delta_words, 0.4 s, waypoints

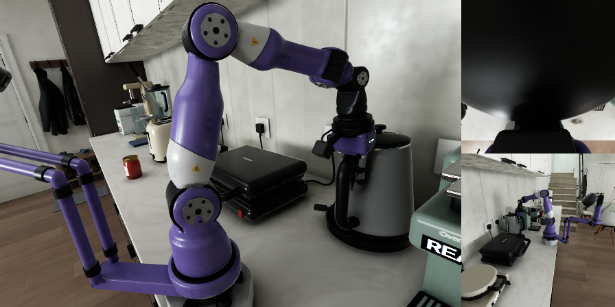R 223 238 438, 11 99 6, 61 -2 -79, 5. Camera 1290, -4 31 95, 99 12 0

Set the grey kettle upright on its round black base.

R right 4 down 2 near 5 tipaway 1 ccw 6 tipleft 1 close 5
